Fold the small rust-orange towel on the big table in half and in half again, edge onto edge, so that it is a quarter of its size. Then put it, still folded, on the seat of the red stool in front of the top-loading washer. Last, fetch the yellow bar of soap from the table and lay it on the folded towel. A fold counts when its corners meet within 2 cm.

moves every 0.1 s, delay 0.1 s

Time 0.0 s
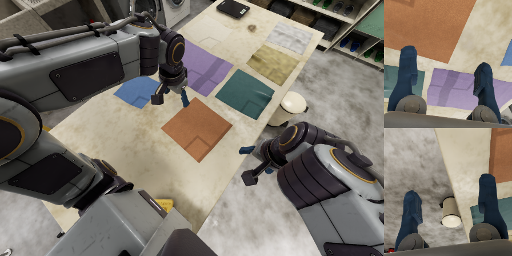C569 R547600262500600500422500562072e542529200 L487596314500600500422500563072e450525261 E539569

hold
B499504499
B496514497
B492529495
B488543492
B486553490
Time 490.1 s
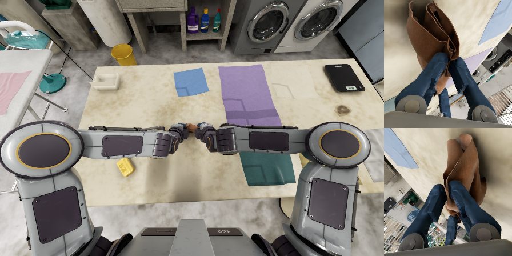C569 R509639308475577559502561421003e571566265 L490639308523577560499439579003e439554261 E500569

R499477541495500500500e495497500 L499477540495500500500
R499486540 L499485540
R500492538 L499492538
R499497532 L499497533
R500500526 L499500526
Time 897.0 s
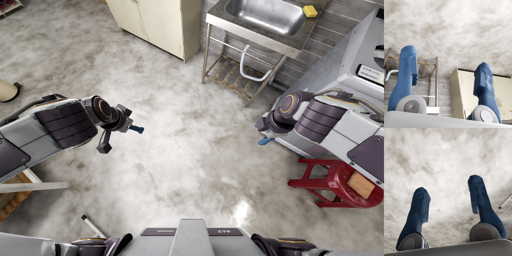C569 R560610285500600500500500400048e570528228 L445610295500597525413487548072e416535233 E500569

B522567542
B521565541
B520562540
B519558537
B517552533
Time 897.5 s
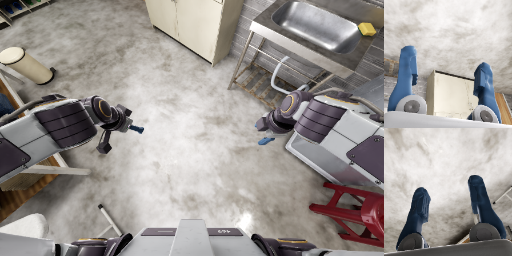C569 R560610285500600500500500400048e570528228 L445610295500597525413487548072e416535233 E500569

B515544527
B512534522
B508524515
B504513508
B503506504
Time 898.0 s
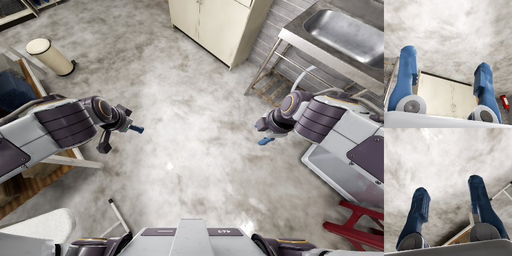C569 R560610285500600500500500400048e570528228 L445610295500597525413487548072e417536233 E500569

B507507506
B514516512
B522526520
B528535526
B534541531
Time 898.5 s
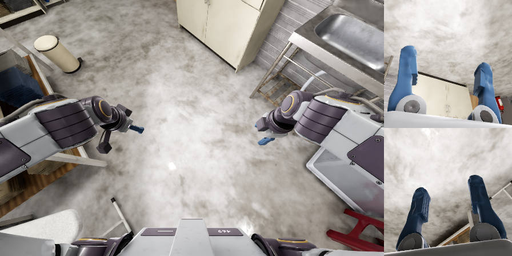C569 R560610285500600500500500400048e573528226 L445610295500597525413487548072e419535232 E500569

B538547535
B541551538
B543554540
B544554541
B543553541
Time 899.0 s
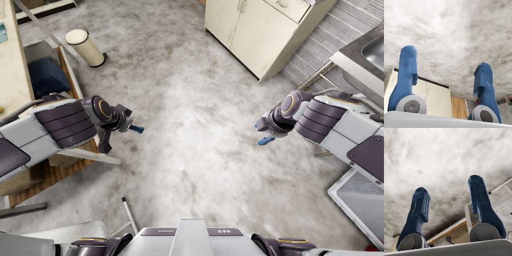C569 R560610285500600500500500400048e573528225 L445610295500597525413487548072e419535232 E500569

B541551539
B538547535
B533541531
B528534526
B522526520
